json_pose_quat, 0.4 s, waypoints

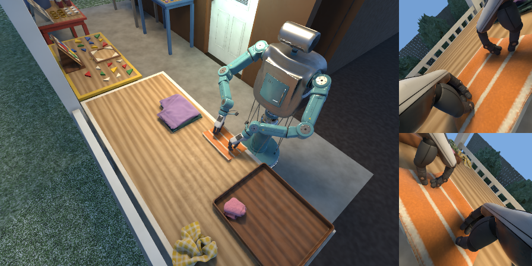R 554 -67 818, 1 1 -100, 95 31 2, 17, tips 15 31 125, 21 63 125, 4 62 125. L 557 98 817, 1 -1 -100, -96 29 -1, 7, tips 15 -36 124, 21 -58 125, 4 -59 125. Base. Camera 1275 599 1970, -40 -49 -77, -80 60 4
{"right": {"position": [0.554, -0.067, 0.818], "rotation": [0.002, 0.589, 0.808, 0.009], "gripper": 0.017, "thumb": [0.015, 0.031, 0.125], "index": [0.021, 0.063, 0.125], "middle": [0.004, 0.062, 0.125]}, "left": {"position": [0.557, 0.098, 0.817], "rotation": [0.002, -0.596, 0.803, -0.007], "gripper": 0.007, "thumb": [0.015, -0.036, 0.124], "index": [0.021, -0.058, 0.125], "middle": [0.004, -0.059, 0.125]}, "base": [0.000, 0.000, 0.000]}

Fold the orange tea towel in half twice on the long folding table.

{"right": {"position": [0.544, -0.067, 0.816]}, "left": {"position": [0.544, 0.098, 0.815], "rotation": [0.001, -0.596, 0.803, -0.006], "gripper": 0.008, "thumb": [0.015, -0.035, 0.124], "index": [0.021, -0.059, 0.125]}}
